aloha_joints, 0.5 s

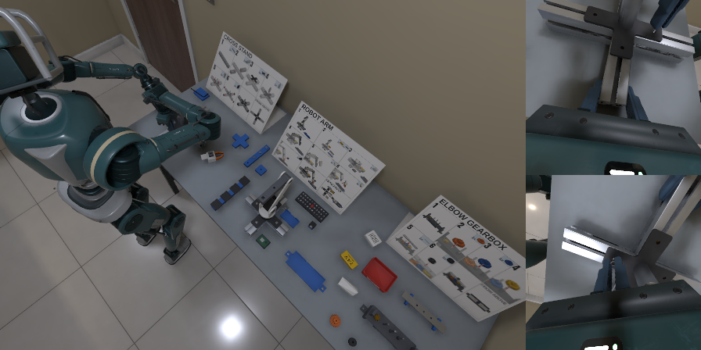R joints 71 15 -99 96 -109 79 -29, 385 -1 68, -1 1 -100, 92 39 0, 8. L joints 53 36 -79 67 -61 61 -94, 470 114 24, -16 -72 -68, -98 22 0, 40. Torso joints 465. Base. Camera -97 -740 1158, 41 20 -89, 53 -85 5
[0.926, 0.627, -1.387, 1.163, -1.064, 1.064, -1.645, 0.36, 1.246, 0.268, -1.720, 1.677, -1.905, 1.372, -0.506, 0.07, 0.465, 0.000, 0.000, 0.000]

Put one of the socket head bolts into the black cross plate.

[0.926, 0.628, -1.386, 1.164, -1.064, 1.064, -1.644, 0.25, 1.241, 0.265, -1.724, 1.673, -1.911, 1.367, -0.504, 0.00, 0.465, 0.000, 0.000, 0.000]
